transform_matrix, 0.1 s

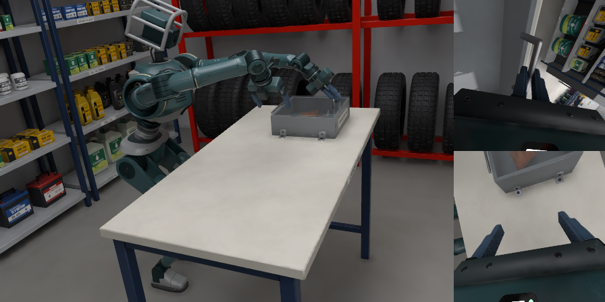R 569 -230 983, 12 53 -84, 98 -21 0, 100. L 770 39 924, 69 -10 -72, 71 -11 70, 10. Base. Camera 895 -1656 1410, -32 87 -37, 95 30 -11
right matrix: 0.173 0.978 0.115 0.569 0.819 -0.208 0.535 -0.230 0.547 0.002 -0.837 0.983; gripper: 0.100
left matrix: 0.147 0.710 0.689 0.770 0.989 -0.106 -0.102 0.039 0.001 0.697 -0.717 0.924; gripper: 0.010
base: 0.000 0.000 0.000

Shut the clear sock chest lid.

right matrix: 0.173 0.978 0.115 0.569 0.819 -0.207 0.536 -0.230 0.548 0.002 -0.837 0.983
left matrix: 0.147 0.705 0.694 0.770 0.989 -0.102 -0.106 0.035 -0.004 0.702 -0.712 0.925; gripper: 0.034
